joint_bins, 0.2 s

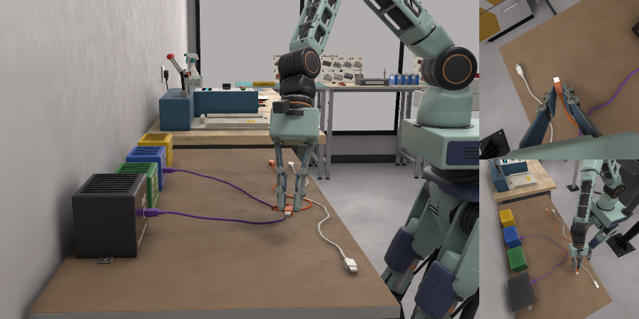R joints 0 42 38 108 -15 21 -36, 474 346 943, 10 41 -91, 97 -24 0, 16. Torso joints 405. Base. Camera 607 1280 1244, -4 -97 -23, -100 4 0

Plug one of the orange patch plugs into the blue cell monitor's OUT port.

142 121 123 139 133 119 134 0 128 128 128 128
